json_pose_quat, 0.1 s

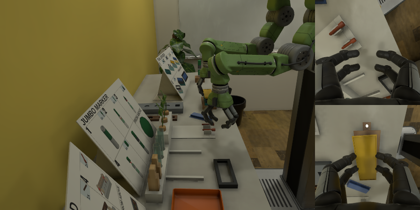R 412 -98 74, 0 -1 -100, -100 1 0, 43, tips 18 -33 147, 18 26 146, -18 28 146, -18 -32 147. L 403 301 74, -1 -4 -100, -82 57 -1, 35, tips 18 26 131, 18 -25 131, -18 -25 131, -18 25 131. Base. Camera 525 1158 526, 13 -92 -38, -99 -11 -8
{"right": {"position": [0.412, -0.098, 0.074], "rotation": [0.006, 0.704, -0.711, 0.003], "gripper": 0.043, "thumb": [0.018, -0.033, 0.147], "index": [0.018, 0.026, 0.146], "middle": [-0.018, 0.028, 0.146], "ring": [-0.018, -0.032, 0.147]}, "left": {"position": [0.403, 0.301, 0.074], "rotation": [0.013, 0.461, -0.887, 0.014], "gripper": 0.035, "thumb": [0.018, 0.026, 0.131], "index": [0.018, -0.025, 0.131], "middle": [-0.018, -0.025, 0.131], "ring": [-0.018, 0.025, 0.131]}, "base": [0.000, 0.000, 0.000]}

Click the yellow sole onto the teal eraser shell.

{"right": {"position": [0.412, -0.095, 0.058], "rotation": [0.001, 0.703, -0.711, 0.000], "gripper": 0.029, "thumb": [0.018, -0.008, 0.139], "index": [0.018, -0.011, 0.129], "middle": [-0.018, -0.010, 0.130], "ring": [-0.018, 0.009, 0.130]}, "left": {"position": [0.406, 0.363, 0.075], "rotation": [0.009, 0.520, -0.854, 0.008], "thumb": [0.018, 0.026, 0.130], "ring": [-0.018, 0.025, 0.130]}}
